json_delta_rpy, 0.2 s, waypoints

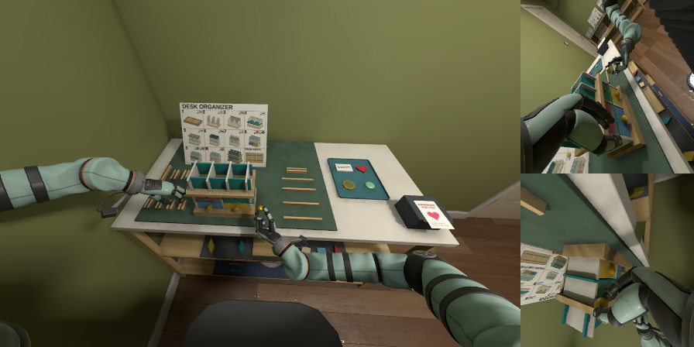R 431 14 916, 81 25 53, 12 82 -56, 7, tips 12 25 104, 13 53 105, 5 38 53. L 417 290 978, 17 0 -99, -30 95 -5, 20, tips 12 -23 105, 18 -56 105, 4 -56 105. Base. Camera 109 4 1436, 69 3 -72, 4 -100 0

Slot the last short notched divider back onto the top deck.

{"right": {"position": {"x": -2.2, "y": 16.2, "z": -1.0}, "rotation": {"roll": 4.8, "pitch": 3.7, "yaw": 0.2}, "grip": 0.00, "thumb": {"thumb_x": 0.6, "thumb_y": 8.5, "thumb_z": -2.2}, "index": {"index_x": 1.2, "index_y": -8.2, "index_z": -2.6}, "middle": {"middle_x": 0.0, "middle_y": -0.5, "middle_z": 0.4}}, "left": {"position": {"x": 0.1, "y": 0.2, "z": -0.2}, "thumb": {"thumb_x": -0.4, "thumb_y": -0.5, "thumb_z": 0.1}, "index": {"index_x": 0.5, "index_y": 0.5, "index_z": 0.0}, "middle": {"middle_x": 0.0, "middle_y": -0.1, "middle_z": 0.0}}, "base": {"forward": -0.2, "left": 0.2, "turn_left": 0.0}}
